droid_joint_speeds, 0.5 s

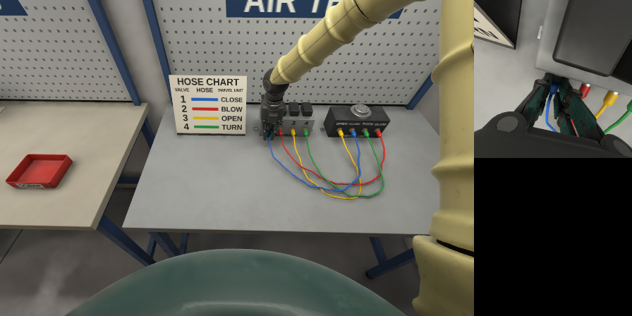R joints 126 9 21 98 -38 -37 38, 764 -112 910, 0 0 -100, 0 -100 0, 15. Torso joints 680. Base. Camera 126 1 1523, 64 1 -77, 2 -100 0

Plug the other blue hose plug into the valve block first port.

[-0.02, 0.00, 0.01, -0.05, 0.01, -0.03, -0.02, 0.94, 0.000, 0.000, 0.000, 0.000]
